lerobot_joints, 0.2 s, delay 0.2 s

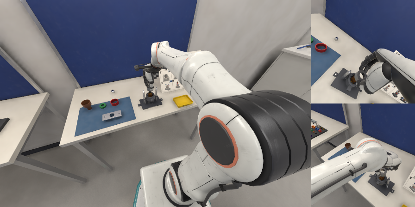R joints 1 -7 108 -7 49 -22, 599 31 166, 0 0 -100, 99 11 0, 39, tips 21 35 176, 34 94 178, 9 96 178, -14 60 80, -31 60 72. Torso joints 364. Camera 19 136 592, 68 -17 -72, -25 -97 0
{"j1.pos": 0.6, "j2.pos": -6.8, "j3.pos": 108.2, "j4.pos": -7.0, "j5.pos": 48.7, "j6.pos": -22.4, "grip.pos": 28, "thumb_x.pos": 21.4, "thumb_y.pos": 34.8, "thumb_z.pos": 176.5, "index_x.pos": 34.1, "index_y.pos": 93.9, "index_z.pos": 177.6, "middle_x.pos": 8.9, "middle_y.pos": 95.6, "middle_z.pos": 177.8, "ring_x.pos": -14.3, "ring_y.pos": 60.0, "ring_z.pos": 79.8, "little_x.pos": -31.1, "little_y.pos": 59.6, "little_z.pos": 72.2, "t1.pos": 363.7}

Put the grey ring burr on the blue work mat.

{"j1.pos": 0.6, "j2.pos": -7.0, "j3.pos": 105.9, "j4.pos": -8.1, "j5.pos": 51.8, "j6.pos": -23.0, "grip.pos": 17, "thumb_x.pos": 23.4, "thumb_y.pos": 59.5, "thumb_z.pos": 170.3, "index_x.pos": 32.4, "index_y.pos": 82.7, "index_z.pos": 174.8, "middle_x.pos": 8.9, "middle_y.pos": 83.1, "middle_z.pos": 173.6, "ring_x.pos": -14.6, "ring_y.pos": 60.4, "ring_z.pos": 79.6, "little_x.pos": -30.5, "little_y.pos": 59.6, "little_z.pos": 72.0, "t1.pos": 363.8}
